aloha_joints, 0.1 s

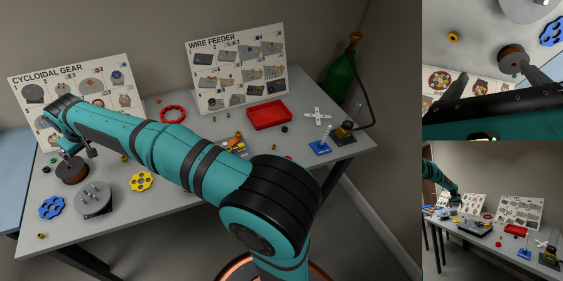R joints -44 8 95 0 58 2, 596 520 116, 24 23 -94, -68 74 1, 110. Camera 16 186 734, 64 -10 -76, -22 -97 -6
[-0.773, 0.132, 1.656, -0.007, 1.007, 0.036, 1.00]

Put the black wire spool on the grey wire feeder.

[-0.820, 0.222, 1.561, 0.014, 1.001, -0.031, 1.00]
